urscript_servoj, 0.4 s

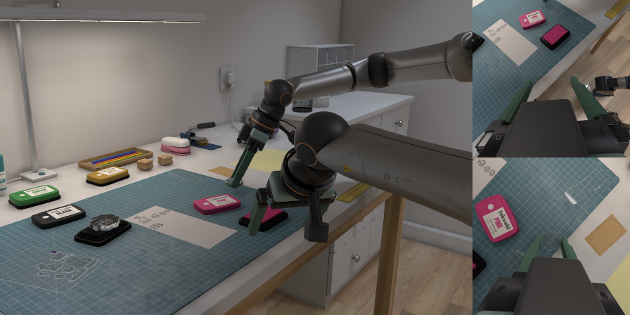R joints 60 68 -70 89 67 -59 31, 532 -433 773, 43 -4 -90, -12 -99 -1, 39. L joints 70 20 -74 79 91 -60 -35, 506 -54 826, 5 -64 -77, -100 -8 0, 80. Torso joints 254. Camera 660 584 1129, -12 -95 -28, -99 13 0
servoj([1.0468, 1.1954, -1.2222, 1.5574, 1.1696, -1.0294, 0.5438]) # right
rq_move(131) # right
servoj([1.2136, 0.3518, -1.2931, 1.3762, 1.5956, -1.0536, -0.6128]) # left
rq_move(1) # left
set_torso([0.254])

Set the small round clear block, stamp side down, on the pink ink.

servoj([1.1473, 1.1971, -1.2409, 1.7283, 1.1447, -1.1673, 0.6877]) # right
rq_move(159) # right
servoj([1.2158, 0.3516, -1.2921, 1.3764, 1.5969, -1.0558, -0.6118]) # left
set_torso([0.253])
